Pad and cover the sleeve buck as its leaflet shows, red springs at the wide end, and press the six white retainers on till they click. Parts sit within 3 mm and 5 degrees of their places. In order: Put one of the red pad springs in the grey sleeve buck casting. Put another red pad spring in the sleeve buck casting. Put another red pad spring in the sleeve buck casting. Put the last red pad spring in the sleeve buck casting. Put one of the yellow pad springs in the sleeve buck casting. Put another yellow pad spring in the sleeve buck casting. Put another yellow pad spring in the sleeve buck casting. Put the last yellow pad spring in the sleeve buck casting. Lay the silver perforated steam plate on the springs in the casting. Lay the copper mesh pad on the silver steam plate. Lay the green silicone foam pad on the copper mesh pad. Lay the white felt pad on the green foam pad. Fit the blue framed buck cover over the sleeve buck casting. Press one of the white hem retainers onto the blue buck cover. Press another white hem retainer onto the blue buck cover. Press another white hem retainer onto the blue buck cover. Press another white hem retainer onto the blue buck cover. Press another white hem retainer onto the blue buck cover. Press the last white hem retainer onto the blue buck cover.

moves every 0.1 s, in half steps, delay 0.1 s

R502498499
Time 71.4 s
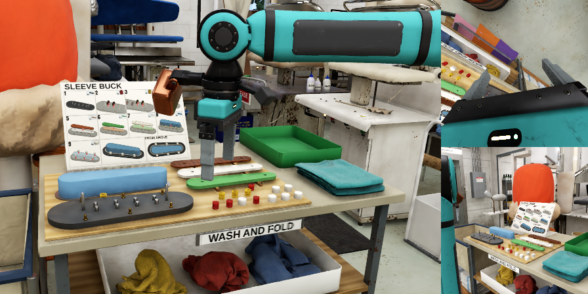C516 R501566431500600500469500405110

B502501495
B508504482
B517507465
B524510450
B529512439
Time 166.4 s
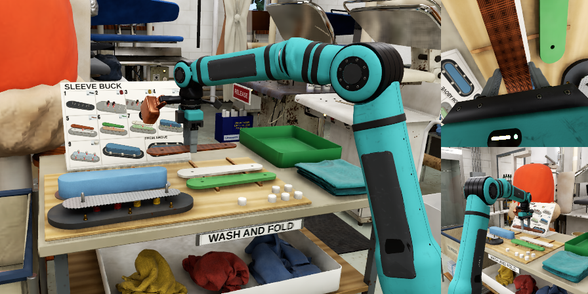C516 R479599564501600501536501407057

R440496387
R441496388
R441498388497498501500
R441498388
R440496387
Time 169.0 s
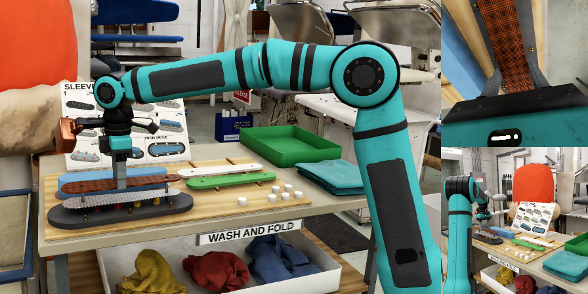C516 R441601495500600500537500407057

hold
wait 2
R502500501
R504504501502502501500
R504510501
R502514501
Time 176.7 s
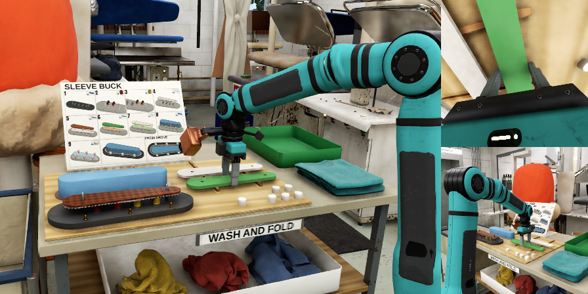C516 R512618551500600500537500407057

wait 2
R501492498500500500490
R499482497
R496460494
R487438489
R470422473
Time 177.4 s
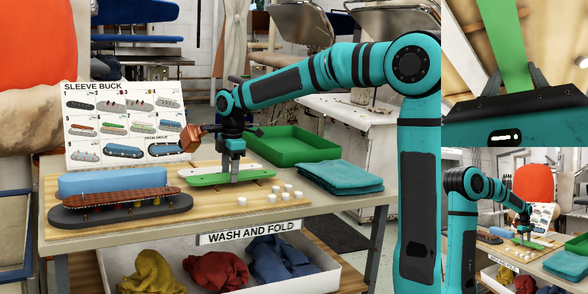C516 R511613550500600500536500407056

R448418458
R426428441
R414442430
R405464424
R404482423
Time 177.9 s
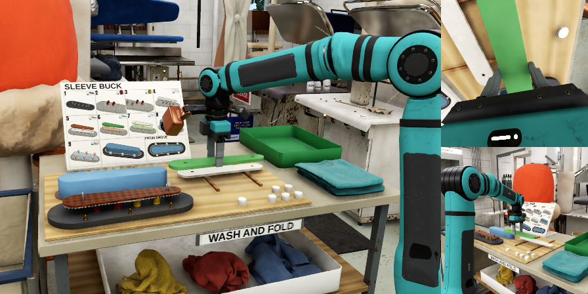C516 R496599538500600500536500407056

R402494422
R402498422
R402498422
R402498422
R402498422
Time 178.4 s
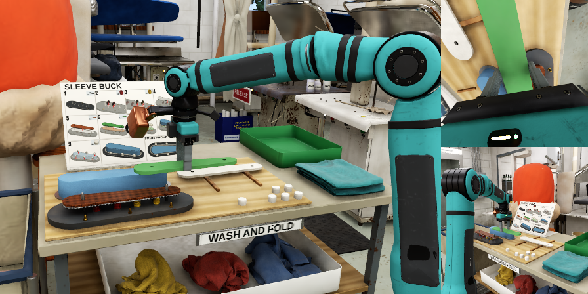C516 R476599523501600500536500407056

R402500422
R402502422
R402504422
R405506425
R412508428
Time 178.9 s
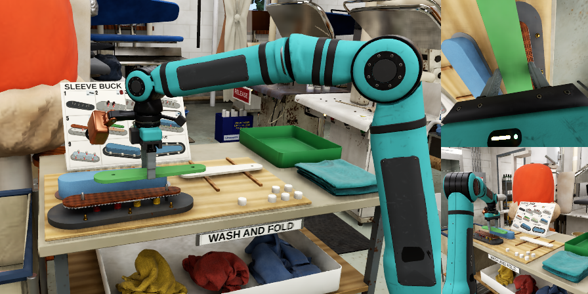C516 R455599507501600500536500407056

R427508441
R447506455
R467504474
R486500488
hold
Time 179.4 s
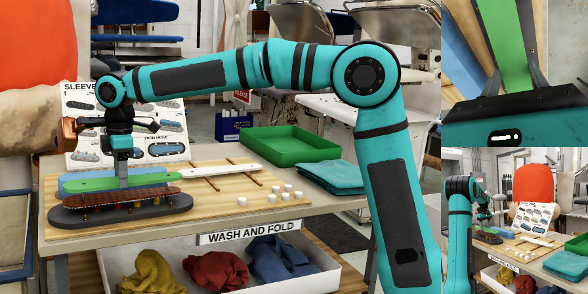C516 R441601496500600500536500407056

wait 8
R504496501
hold
hold
hold
R504502501
R504506501502498501500
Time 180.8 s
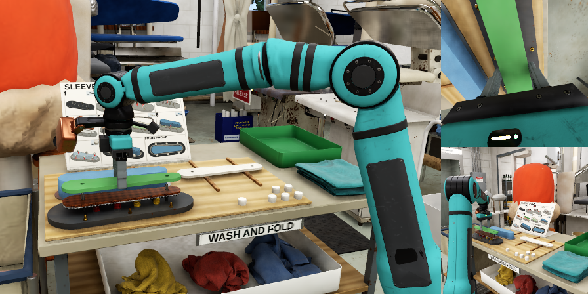C516 R441601496500600500536500407056

R504512501
R502516501
R502520501
R502522501
R503524499
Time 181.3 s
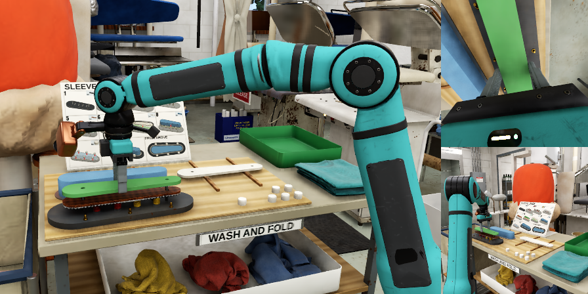C516 R441604496500600501537501407056

R504524501500500500500
R504516501
hold
hold
hold
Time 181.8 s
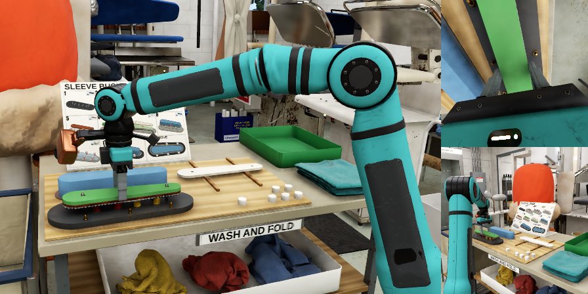C516 R441609496500600500537500407056

hold
R502496501
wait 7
R502498501500500500514
R502498501500500500508
hold
hold
R504496500
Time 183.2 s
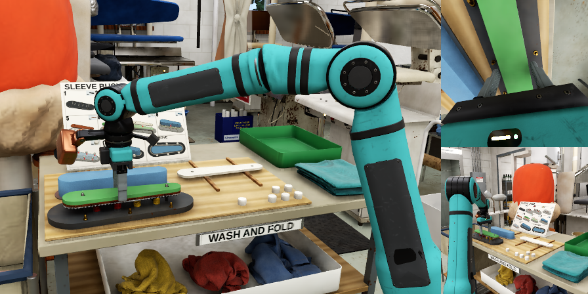C516 R441609496500600500537500407064

hold
R504494500
R502486501
R502476501
R504464501
R510460508
R524468527
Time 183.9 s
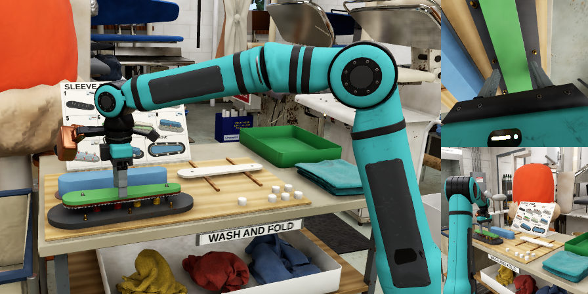C516 R441605496500600500537500407064

R543482549
R566494578
R584496603
R598496617
R604496623
